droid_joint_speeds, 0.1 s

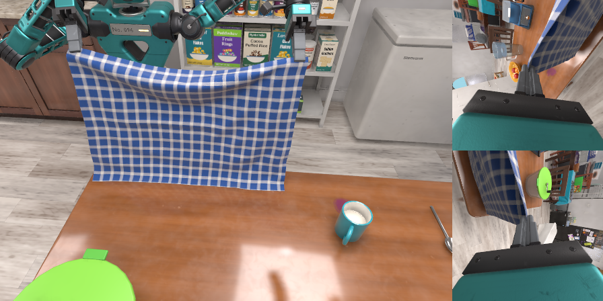R joints 90 14 -45 117 53 -115 150, 442 -22 419, 75 24 -61, 59 16 79, 2. L joints 22 128 -24 88 137 -42 73, 441 579 420, 79 7 -61, -61 -4 -79, 2. Torso joints 133. Camera 1163 449 761, -72 -6 -69, -9 100 1

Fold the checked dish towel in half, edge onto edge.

[0.52, 0.07, -0.07, -0.17, 0.48, 0.03, 0.19, 1.00, 0.10, 0.14, 0.13, -0.15, 0.12, -0.33, -0.03, 1.00, 0.003]
